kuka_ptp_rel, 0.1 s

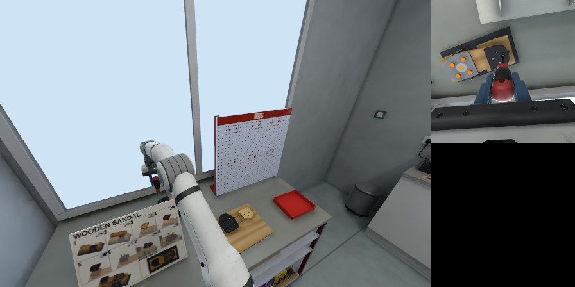R joints -12 51 55 0 73 -167, 746 147 280, 0 0 -100, 2 100 1, 31. Torso joints 560. Base. Camera 8 112 843, 82 -38 -43, -42 -91 0

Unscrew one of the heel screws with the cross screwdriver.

PTP_REL {A1 -0.02, A2 -0.03, A3 0.02, A4 -0.15, A5 -0.15, A6 9.61}
GRIP(21.5)
